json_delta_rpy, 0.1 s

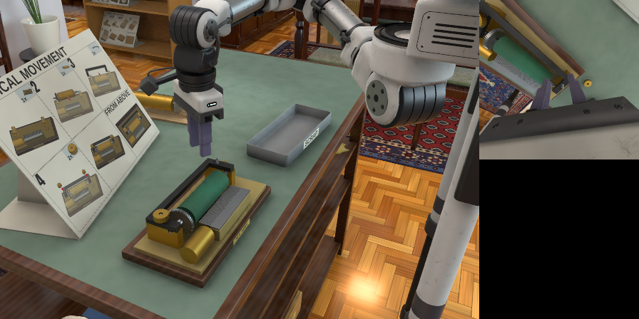R 572 139 969, 0 0 -100, 84 -54 0, 34. Base. Camera 172 767 1391, 38 -76 -52, -89 -45 0

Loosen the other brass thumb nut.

{"arm": {"position": {"x": -4.6, "y": 24.0, "z": 0.4}, "rotation": {"roll": -0.1, "pitch": -0.5, "yaw": -7.4}}}
